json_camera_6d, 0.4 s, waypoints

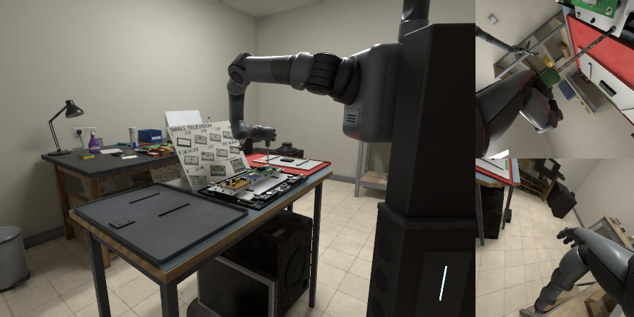R 984 -79 1152, 1 98 22, -20 -21 96, 96, tips 17 -26 116, 31 121 114, 6 122 115, -20 122 111. L 176 -117 1341, 38 -10 92, -92 -15 37, 0, tips 23 -35 94, 25 -43 67, 6 -38 68, -13 -37 61. Base. Camera 370, -1 -98 -22
{"right": {"position": [0.984, -0.079, 1.152], "rotation": [-0.980, 0.055, -0.190, -0.197, -0.210, 0.958], "gripper": 0.096, "thumb": [0.017, -0.026, 0.116], "index": [0.031, 0.121, 0.114], "middle": [0.006, 0.122, 0.115], "ring": [-0.020, 0.122, 0.111]}, "left": {"position": [0.176, -0.117, 1.341], "rotation": [-0.101, 0.983, 0.153, -0.918, -0.151, 0.366], "gripper": 0.000, "thumb": [0.023, -0.035, 0.094], "index": [0.025, -0.043, 0.067], "middle": [0.006, -0.038, 0.068], "ring": [-0.013, -0.037, 0.061]}, "base": [0.000, 0.000, 0.000]}

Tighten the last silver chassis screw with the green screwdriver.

{"right": {"position": [0.985, -0.079, 1.150], "rotation": [-0.980, 0.055, -0.190, -0.197, -0.212, 0.957], "gripper": 0.096, "thumb": [0.016, -0.030, 0.114], "index": [0.030, 0.121, 0.114], "middle": [0.006, 0.122, 0.115], "ring": [-0.020, 0.122, 0.111]}, "left": {"position": [0.173, -0.159, 1.334], "rotation": [-0.107, 0.985, 0.139, -0.937, -0.146, 0.316], "gripper": 0.000, "thumb": [0.023, -0.036, 0.094], "index": [0.025, -0.045, 0.064], "middle": [0.006, -0.042, 0.064], "ring": [-0.013, -0.039, 0.056]}, "base": [0.000, 0.000, 0.000]}
